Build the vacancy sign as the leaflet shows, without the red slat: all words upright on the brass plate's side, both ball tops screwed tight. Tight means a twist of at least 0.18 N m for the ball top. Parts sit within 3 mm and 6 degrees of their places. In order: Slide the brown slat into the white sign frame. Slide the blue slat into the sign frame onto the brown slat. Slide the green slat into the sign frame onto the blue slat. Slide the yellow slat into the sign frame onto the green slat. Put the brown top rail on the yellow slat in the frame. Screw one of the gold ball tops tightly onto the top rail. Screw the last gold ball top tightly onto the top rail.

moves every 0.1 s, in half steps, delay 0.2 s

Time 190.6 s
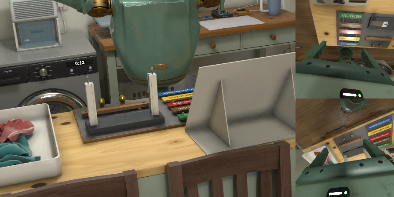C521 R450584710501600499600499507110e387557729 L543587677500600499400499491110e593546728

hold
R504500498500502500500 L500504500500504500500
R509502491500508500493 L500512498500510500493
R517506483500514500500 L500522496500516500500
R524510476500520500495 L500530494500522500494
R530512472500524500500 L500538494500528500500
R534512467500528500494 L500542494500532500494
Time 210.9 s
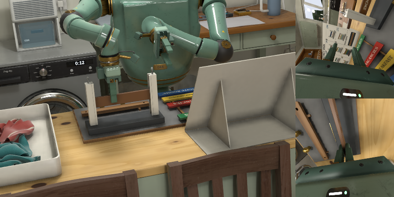C521 R463647639499600499524499403007e424591700 L513626674523534409491594533047e565635725

R500510502
R500510502
R500492502
R500488502
hold
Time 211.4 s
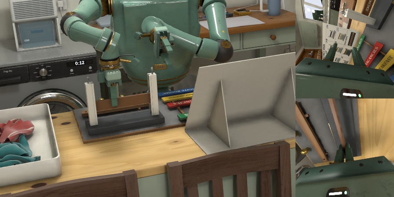C521 R463651639499600499524499403007e424593700 L513626674523534409491594533047e565635725

hold
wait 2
R498502502
R498506502
R500508502
R500510502
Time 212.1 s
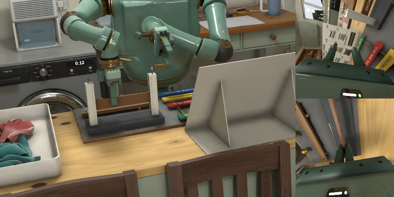C521 R463650639499600499524499403007e424592700 L513626674523534409491594533047e565635725

R500510500
R500510500
R500510502
R500510502
R500510500
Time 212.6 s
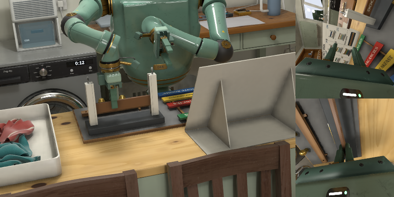C521 R463652639499600499524499403007e425594700 L513626674523534409491594533047e565635725

R500510500
R500510500
R500510502
R500510502
R500510500
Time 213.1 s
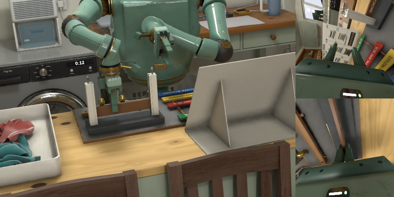C521 R463656639499600499524499403007e425596700 L513626674523534409491594533047e565635725

R500510500
R500510502
R500510502
R500508500
R500506500
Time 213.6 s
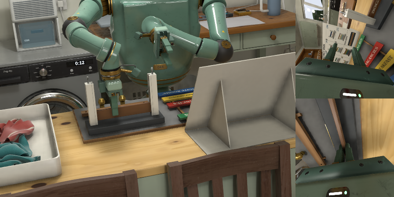C521 R463659639499600499524499403007e426597700 L513626674523534409491594533047e565635725

R500506502
R500504502
R500502500
R500502500
R500502502
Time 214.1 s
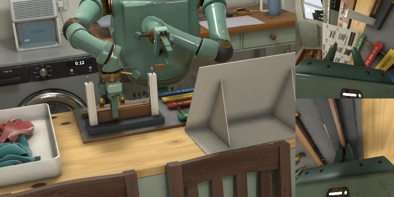C521 R463661639499600499524499403007e426598701 L513626674523534409491594533047e565635725

R500502502
R500502502
R500504500
R500506502
R500500500
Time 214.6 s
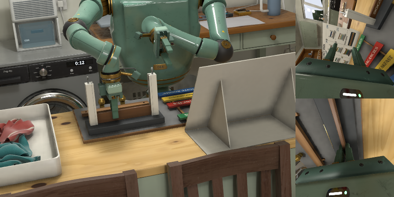C521 R463662639499600499524499403007e426599701 L513626675523534409491594533047e565635725

hold
hold
hold
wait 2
R500500502500500500517
hold
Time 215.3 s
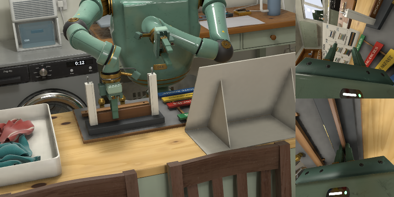C521 R463662639499600499524499403007e426599700 L513626674523534409491594533047e565635725

hold
hold
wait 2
R500486500 L502502506504500502500
R500472502 L507508512510500503500
R500456502 L511512517516500505500e483538533
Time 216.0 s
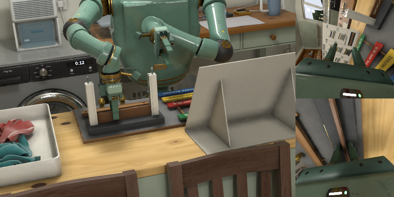C521 R463662639499600499524499403024e426599701 L513626674523534409491594533047e565635725

R500444500 L514516521523500506500e471550546
R500434500 L516518525527500506500e456554556
R500428502 L518520527531500508500e441556567
R500426502 L518520529531500508500e424550576
R500424502 L518518529529498508500e417536575
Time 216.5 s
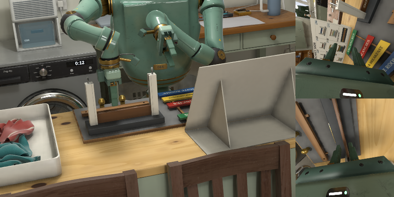C521 R463647639499600498524499403024e425592700 L516630680520554418487584552047e559645735

R500424500 L514514521518498505500e440518549
R500428500
R502456500
R500484500
hold
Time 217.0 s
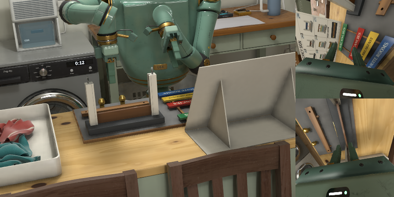C521 R463628639499600498524499403024e425581700 L519634685517568429483573566047e544653749

hold
L500498502502500500500
L494496500500502500500
L478494496496510502500
L455490493492520507500e534488467
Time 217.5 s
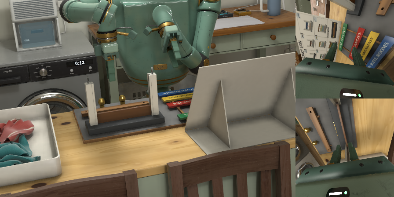C521 R463628639499600499524499403024e425579700 L519634685518568429483573566047e543653749

L435492495495532508500e550478450
L426500502499540508500e562466439
L425514512505544508500e575454430
L438534527516542505500e587438425
L465556539528536498500e595420427
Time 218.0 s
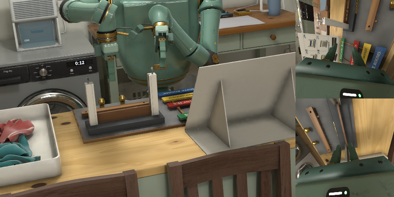C521 R463628639499600499524499403024e425579700 L504633684495566425495575566047e552649739

L502572546540526493500e601404432
L542578549549512490500e604394444
L576572548557496490500e601390460
L598558549559480489500e594388475
L604538548557466490500e581392488
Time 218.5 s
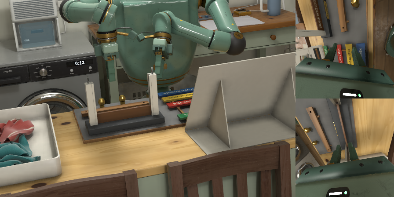C521 R463628639499600499524499403024e425579700 L503650695484586452514550585047e577627721

R500498502 L598520545552460492500e572402500
L583504540542458497500e561416509
L565496533534462497500e547434512
L544494523526470498500e529454510
L525494514516482499500e519474507
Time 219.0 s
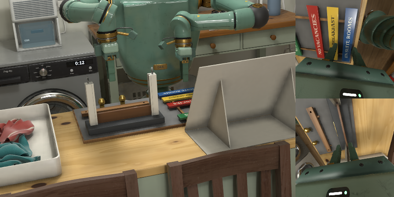C521 R463628639499600499524499403024e425579700 L528657707498600491485509599047e598601719

Le508488503
hold
L500500502500500500500
hold
R500498502 L500500500
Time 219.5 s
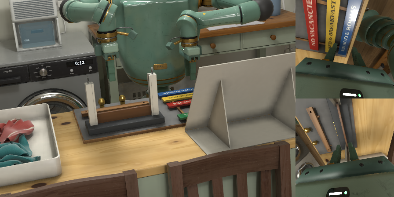C521 R463628639499600499524499403024e425579700 L532656710499600500475499597047e603594721

R500486502 L500502500
R500470502 L500506502
R500454502 L500510502
R504444506 L500514502
R519444513 L500518500
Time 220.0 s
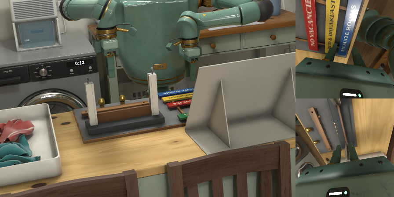C521 R463623639499600499524499403024e426577700 L532658710499600500475499597047e603595721

R536450521 L500520500
R552464530 L502520502
R565476537 L502520502
R571482541 L500522502
R571480541 L500522500
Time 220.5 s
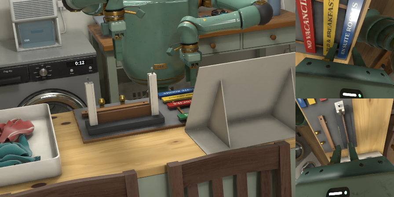C521 R472611644499600499524499403024e429570701 L532663710499600501475499597047e603598721

R571480541 L500522500
R571482541e536496497 L500520502
R565486537e534502497 L500518502
R555488532 L500516502
R542488525 L500512500
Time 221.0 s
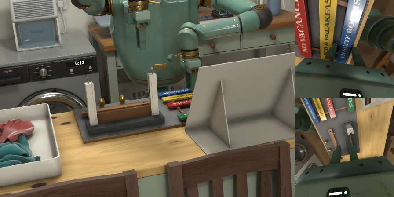C521 R492606655499600499524499403024e436567701 L532669710499600501475499597047e602603722

R532490520 L500508500
R517496511
R504498504 L498500502
L498500502
hold
